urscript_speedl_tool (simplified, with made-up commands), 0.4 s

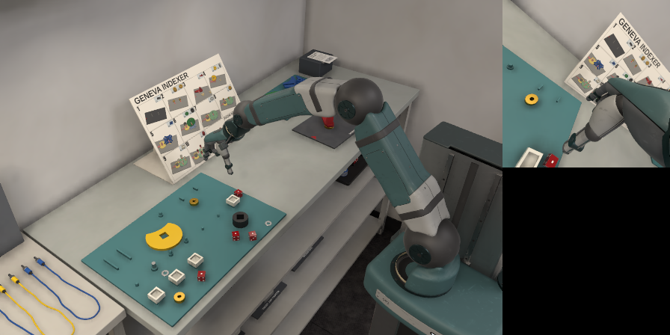R -109 850 1158, -1 100 -1, -73 0 68, 65, tips 15 -9 124, 16 98 126, 6 44 74. Base. Camera 960, 0 60 80, 100 1 0

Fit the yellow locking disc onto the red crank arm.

speedl(in_tool([0.000, 0.000, 0.000, 0.00, 0.00, 0.00]), a=5)
rq_move(82)
set_thumb([0.000, 0.000, 0.000])
set_index([0.000, 0.000, 0.000])
set_middle([0.000, 0.000, 0.000])
set_base([0.302, 0.000, 0.003])
